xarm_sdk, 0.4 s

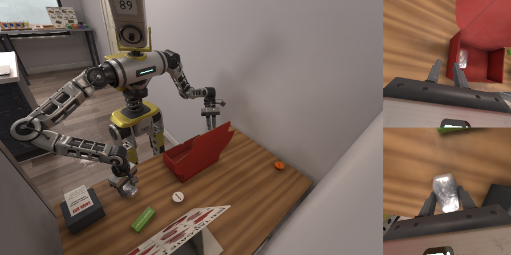R 339 -318 843, 6 1 -100, 23 -97 0, 51. L 402 221 934, 49 -34 -81, -23 -94 25, 30. Base. Camera 806 -518 1567, -47 63 -61, 76 65 8
right.set_servo_cartesian([338.7, -318.3, 842.9, 179.9, -3.8, 13.4])
right.set_gripper_position(398)
left.set_servo_cartesian([402.3, 220.6, 934.1, 162.7, -32.3, -4.4])
left.set_gripper_position(230)
base.move(0.0, 0.0, 0.0)

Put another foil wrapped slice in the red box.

right.set_servo_cartesian([354.6, -243.4, 892.2, 181.1, -4.3, 7.7])
right.set_gripper_position(349)
left.set_servo_cartesian([402.2, 220.7, 934.1, 162.7, -32.3, -4.4])
base.move(-0.1, 0.0, 0.0)
